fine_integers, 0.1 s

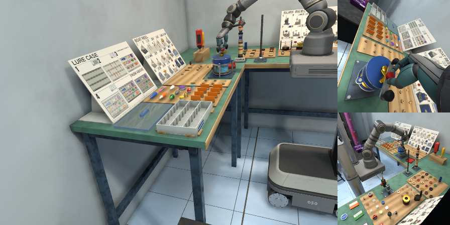R 533 27 949, -1 0 -100, 58 82 0, 6, tips 8 26 104, 14 51 104, 6 38 53. Base. Camera 232 1420 1223, 41 -81 -42, -91 -40 -11
53312,2728,94863,-9514,-29878,46,555,829,2622,10372,1439,5068,10438,560,3805,5280,0,0,0

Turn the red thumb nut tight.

53281,2659,94940,-16737,-26615,6,0,1998,6106,8482,1941,2143,8677,560,3808,5272,7,6,0
